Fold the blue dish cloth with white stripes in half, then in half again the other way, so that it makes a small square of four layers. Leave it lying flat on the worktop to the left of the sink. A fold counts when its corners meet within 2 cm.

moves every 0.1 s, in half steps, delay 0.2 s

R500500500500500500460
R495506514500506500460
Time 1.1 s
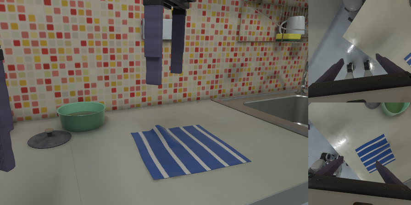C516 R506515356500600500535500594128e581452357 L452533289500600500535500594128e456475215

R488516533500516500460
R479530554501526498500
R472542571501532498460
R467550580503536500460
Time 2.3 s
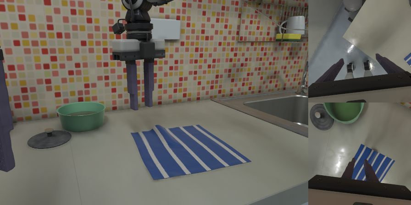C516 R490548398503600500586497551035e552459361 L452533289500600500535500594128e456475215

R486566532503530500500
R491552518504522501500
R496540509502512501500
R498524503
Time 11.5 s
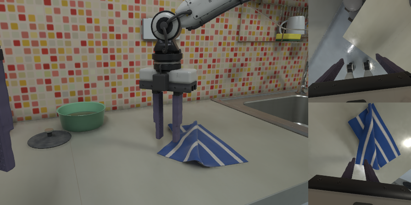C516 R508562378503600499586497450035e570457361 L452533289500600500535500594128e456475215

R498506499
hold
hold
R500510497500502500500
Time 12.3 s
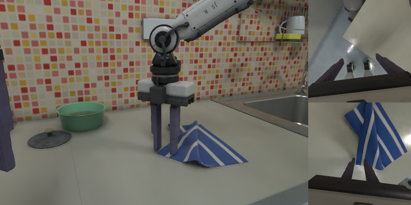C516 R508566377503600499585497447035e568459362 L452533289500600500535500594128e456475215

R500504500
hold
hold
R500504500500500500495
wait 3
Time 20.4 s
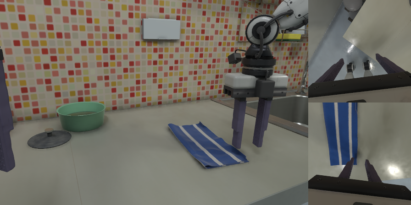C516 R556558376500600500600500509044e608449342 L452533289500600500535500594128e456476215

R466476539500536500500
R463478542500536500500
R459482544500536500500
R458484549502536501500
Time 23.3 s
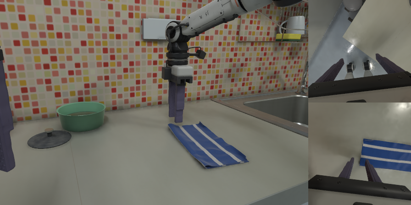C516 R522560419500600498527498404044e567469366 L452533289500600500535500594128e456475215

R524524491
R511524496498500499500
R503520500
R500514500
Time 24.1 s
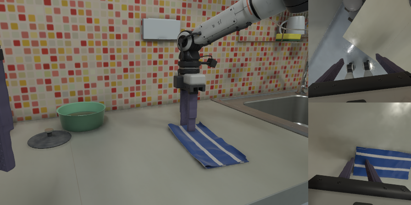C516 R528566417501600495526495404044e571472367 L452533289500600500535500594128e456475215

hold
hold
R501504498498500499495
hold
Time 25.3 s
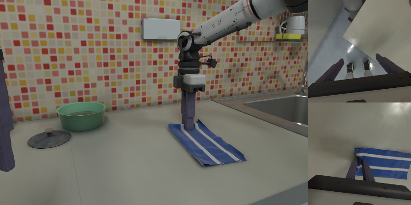C516 R527566417501600495526495404020e571472367 L452533289500600500535500594128e456475215

R500504500500500500495
hold
R502504501500500500497
hold
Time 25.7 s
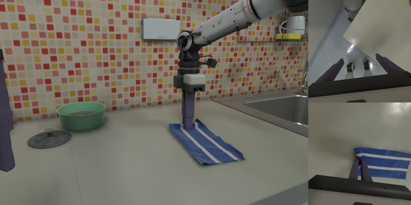C516 R527566417501600495526495404005e571472367 L452533289500600500535500594128e456475215

R502504501500500500497
hold
hold
hold
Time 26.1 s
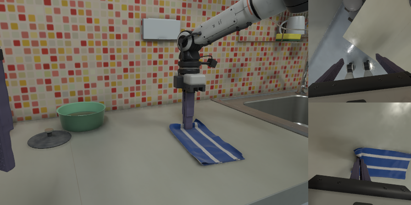C516 R527566417501600495526495404004e571472367 L452533289500600500535500594128e456475215

hold
R503484492500500500505
R507460480
R510438467502498501500
R512430457503498500500
R514432448e543448472
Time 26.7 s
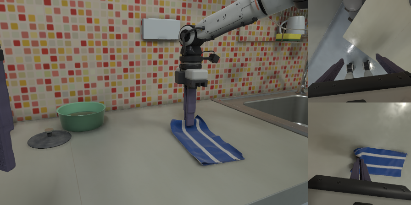C516 R529559413500600496527496404005e578468365 L452533289500600500535500594128e456475215

R516438445501500498500e537442468
R521450436e539444462
R524468428500498500500e541448458
R526492422500498500500
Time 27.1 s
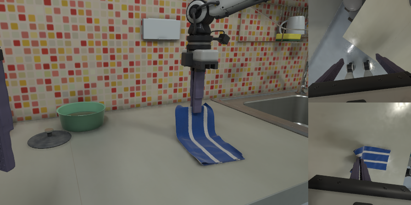C516 R533545399500600498528498404005e588456358 L452533289500600500535500594128e456476215

R526514422500498500500
R524534428502498501500
R521544436
R516546449500500500500
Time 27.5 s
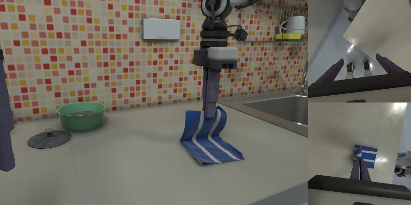C516 R538549383500600500529500404005e595448349 L452533289500600500535500594128e456476215

R510540467
R505524484
R502508494500500500500
hold
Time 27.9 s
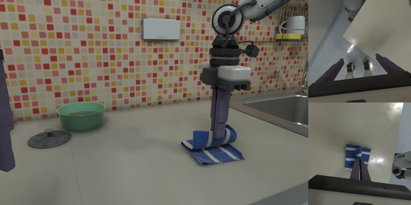C516 R539556377500600500529500404005e596448349 L452533289500600500535500594128e456476215

hold
R499500502
hold
R501510496
R505526486
R505534484
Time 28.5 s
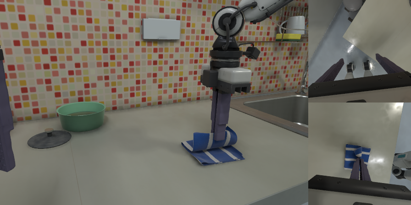C516 R540557376500600500529500404005e596448349 L452533289500600500535500594128e456476215

R504530488
R501520496
hold
R500502500
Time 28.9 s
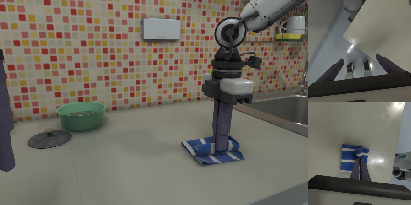C516 R540563374500600500529500404005e595449350 L452533289500600500535500594128e456476215

hold
hold
R502500501500500500540
R500500500500500500540
R500500500500500500540
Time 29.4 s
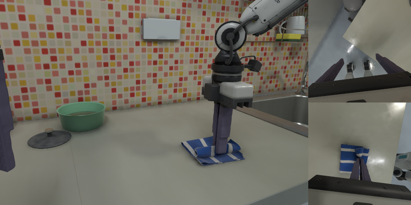C516 R541563374500600500529500404007e595449350 L452533289500600500535500594128e456476215

R500500500500500500529
hold
hold
hold
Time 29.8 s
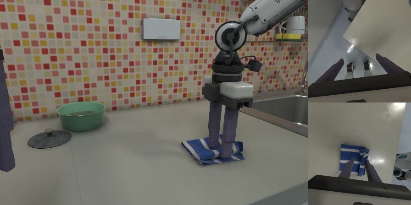C516 R540563374500600500529500404046e595449350 L452533289500600500535500594128e456476215

hold
hold
hold
R493498482
R489496464
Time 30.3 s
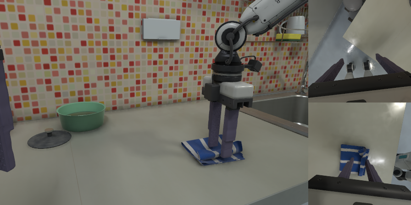C516 R540563374500600500529500404046e595449350 L452533289500600500535500594128e456476215

R492496457
R503500460
R516504465
R526506472
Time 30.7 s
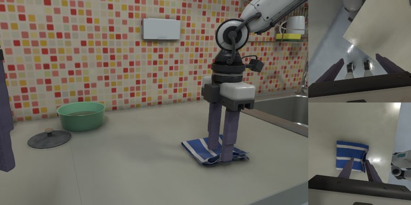C516 R539563367500600500529500404046e594447349 L452533289500600500535500594128e456476215

R523510482
R516514492
R508512496
R501502498
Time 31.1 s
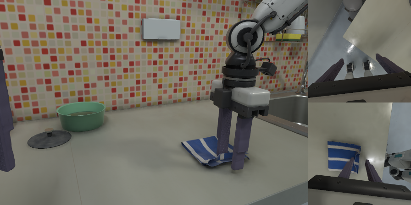C516 R544565362500600500529500404046e595444346 L452533289500600500535500594128e456476215

R500478500
R499456504
R493450522
R485458544
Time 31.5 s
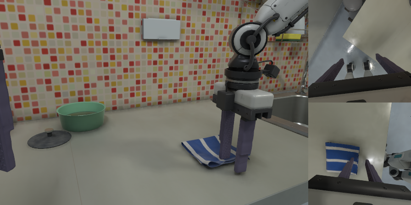C516 R544561362500600500529500404046e597443344 L452533289500600500535500594128e456476215

R484476548
R488490539
R493498522
hold
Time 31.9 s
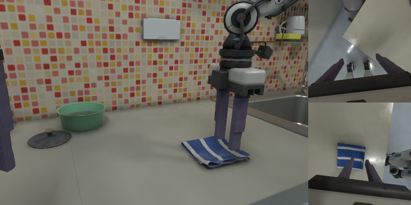C516 R541555371500600500529500404046e598445345 L452533289500600500535500594128e456476215

hold
hold
R500500500500460500533
R500500500500420500500
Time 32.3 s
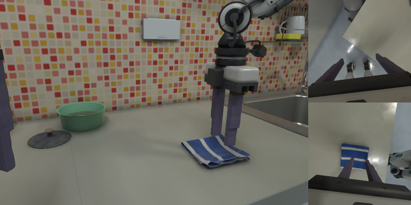C516 R541555372500600500529500404046e598445346 L452533289500600500535500594128e456476215

R500500500500404500500
R500500500500404500500e514518505
R500500500500404500500
R500500500500404500500
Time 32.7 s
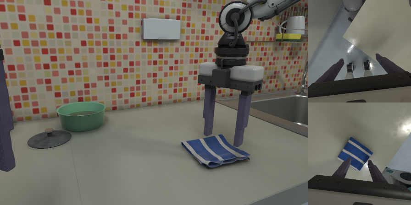C516 R541555372500600500581500442079e601450347 L452533289500600500535500594128e456476215

R500500500500404500500
R499502504500410500500
R491508528500432500500
R484516555501456498500
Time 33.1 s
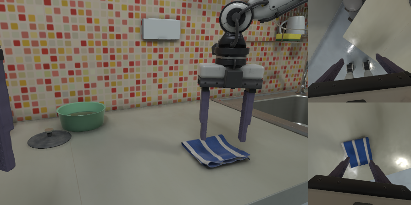C516 R541555372499600500600501509079e604454348 L452533289500600500535500594128e456476215

R483528562501478498500
R485536554500494500500
R488534536
R494530518
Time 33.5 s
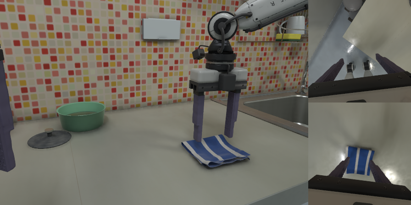C516 R537560384500600500596500529079e600463355 L452533289500600500535500594128e456476215

R497520508
R498510506
R497504508
R497502510
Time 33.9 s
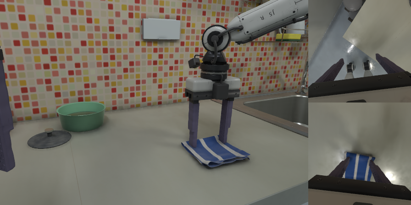C516 R536565387500600500596500529079e599466357 L452533289500600500535500594128e456476215

R498500513
R496500512
R497502508
hold
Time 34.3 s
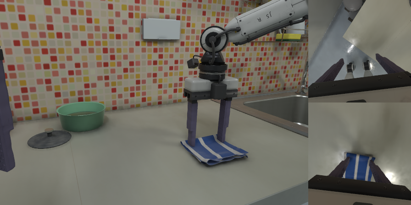C516 R536565389500600500596500529079e598468358 L452533289500600500535500594128e456476215

hold
R500500500
R500498500
R500484500
R502470494
R506466475
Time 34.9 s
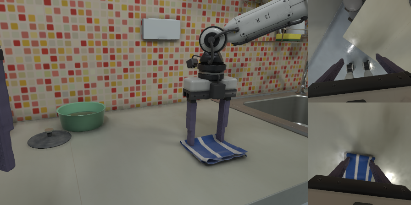C516 R536565389500600500596500529079e598468358 L452533289500600500535500594128e456476215

R514468455
R520482437
R522496431
R518508443
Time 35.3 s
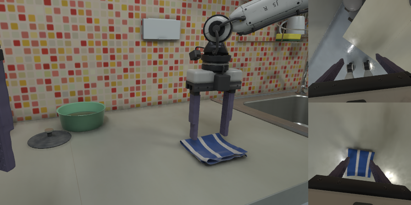C516 R538558380500600501596500529079e602460353 L452533289500600500535500594128e456476215

R511516458
R506526475
R504530488
R502528497
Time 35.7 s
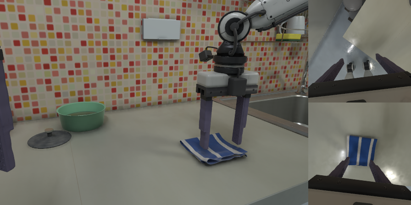C516 R541560371500600500596500529079e604457350 L452533289500600500535500594128e456476215

R501524498
hold
R500504500
hold
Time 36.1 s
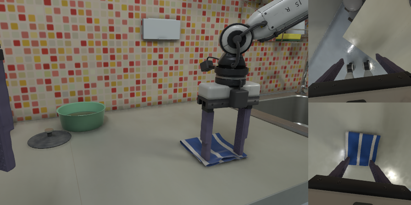C516 R541566370500600500596500529079e603458352 L452533289500600500535500594128e456475215

R500502500
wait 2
R500474503
R497442508
R493418520
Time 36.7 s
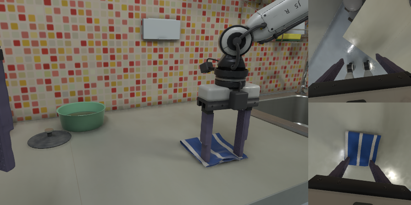C516 R541565370500600500596500529079e603457351 L452533289500600500535500594128e456476215

R490408533
R488416543
R484430548
R486450545
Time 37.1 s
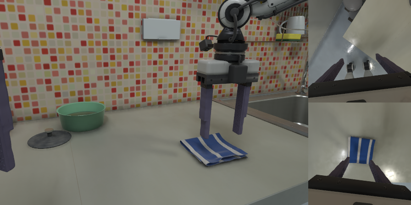C516 R540547376500600500596500529079e605455348 L452533289500600500535500594128e456476215

R488466536
R494484521
hold
R499500502
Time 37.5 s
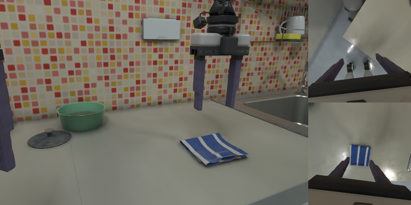C516 R537537384500600500596500529079e603456350 L452533289500600500535500594128e456476215

hold
hold
hold
hold
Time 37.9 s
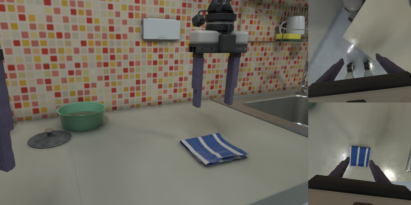C516 R537537385500600500596500529079e603456350 L452533289500600500535500594128e456476215

hold
hold
hold
hold
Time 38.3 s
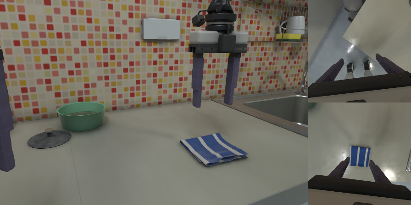C516 R537537385500600500596500529079e603456350 L452533289500600500535500594128e456476215

done
